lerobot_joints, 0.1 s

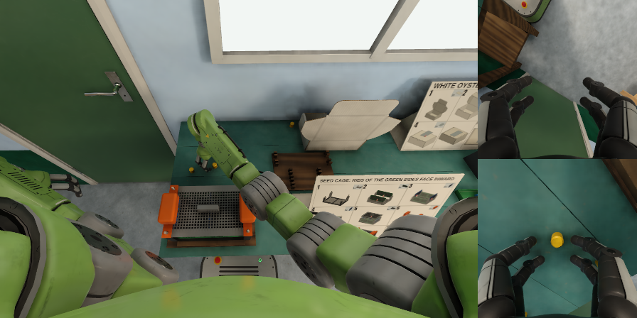R joints -37 23 32 39 142 116 42, 505 119 822, -1 0 -100, -72 69 0, 52, tips 18 -40 146, 18 29 146, -18 29 147, -18 -30 147. L joints 60 -8 74 51 110 159 -5, 297 573 958, -1 0 -100, -58 82 0, 79, tips 19 47 146, 18 -48 146, -18 -48 146, -18 47 146. Torso joints 725. Base. Head 0 60. Camera 100 3 1555, 50 0 -87, 0 -100 0
{"right_j1.pos": -36.6, "right_j2.pos": 22.6, "right_j3.pos": 32.2, "right_j4.pos": 39.2, "right_j5.pos": 141.6, "right_j6.pos": 115.7, "right_j7.pos": 41.9, "right_grip.pos": 42, "right_thumb_x.pos": 18.5, "right_thumb_y.pos": -39.7, "right_thumb_z.pos": 146.5, "right_index_x.pos": 18.4, "right_index_y.pos": 28.8, "right_index_z.pos": 146.5, "right_middle_x.pos": -18.4, "right_middle_y.pos": 29.2, "right_middle_z.pos": 146.6, "right_ring_x.pos": -18.4, "right_ring_y.pos": -30.2, "right_ring_z.pos": 146.8, "left_j1.pos": 60.0, "left_j2.pos": -8.5, "left_j3.pos": 73.7, "left_j4.pos": 51.3, "left_j5.pos": 110.2, "left_j6.pos": 159.0, "left_j7.pos": -4.6, "left_grip.pos": 63, "left_thumb_x.pos": 18.5, "left_thumb_y.pos": 47.4, "left_thumb_z.pos": 146.0, "left_index_x.pos": 18.4, "left_index_y.pos": -47.5, "left_index_z.pos": 146.4, "left_middle_x.pos": -18.4, "left_middle_y.pos": -48.1, "left_middle_z.pos": 146.3, "left_ring_x.pos": -18.4, "left_ring_y.pos": 47.5, "left_ring_z.pos": 146.2, "t1.pos": 725.1, "forward.pos": 0.0, "left.pos": 0.0, "turn_left.pos": 0.0, "pan.pos": 0.0, "tilt.pos": 60.1}

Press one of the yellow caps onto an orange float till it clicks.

{"right_j1.pos": -36.6, "right_j2.pos": 22.5, "right_j3.pos": 32.0, "right_j4.pos": 39.4, "right_j5.pos": 141.9, "right_j6.pos": 115.1, "right_j7.pos": 42.2, "right_grip.pos": 32, "right_thumb_x.pos": 18.5, "right_thumb_y.pos": -27.6, "right_thumb_z.pos": 146.4, "right_index_x.pos": 18.4, "right_index_y.pos": 27.1, "right_index_z.pos": 146.4, "right_middle_x.pos": -18.4, "right_middle_y.pos": 27.4, "right_middle_z.pos": 146.5, "right_ring_x.pos": -18.4, "right_ring_y.pos": -26.7, "right_ring_z.pos": 146.8, "left_j1.pos": 60.0, "left_j2.pos": -8.5, "left_j3.pos": 73.7, "left_j4.pos": 51.3, "left_j5.pos": 110.2, "left_j6.pos": 159.0, "left_j7.pos": -4.6, "left_grip.pos": 63, "left_thumb_x.pos": 18.5, "left_thumb_y.pos": 47.4, "left_thumb_z.pos": 146.0, "left_index_x.pos": 18.4, "left_index_y.pos": -47.0, "left_index_z.pos": 146.3, "left_middle_x.pos": -18.4, "left_middle_y.pos": -47.8, "left_middle_z.pos": 146.1, "left_ring_x.pos": -18.4, "left_ring_y.pos": 47.6, "left_ring_z.pos": 146.0, "t1.pos": 725.2, "forward.pos": -0.1, "left.pos": 0.2, "turn_left.pos": 0.0, "pan.pos": 0.0, "tilt.pos": 60.1}
